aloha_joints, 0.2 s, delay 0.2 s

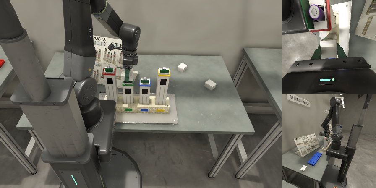R joints 28 23 118 0 50 64, 267 -182 243, -17 9 -98, 98 -2 -17, 46. Torso joints 499. Base. Camera -521 -247 926, 70 -1 -72, 1 -100 2
[0.483, 0.407, 2.058, 0.002, 0.871, 1.118, 0.42, 0.499, 0.000, 0.000, 0.000]

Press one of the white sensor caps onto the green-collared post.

[0.528, 0.437, 2.027, 0.048, 0.903, 1.045, 0.33, 0.499, 0.000, 0.000, 0.000]
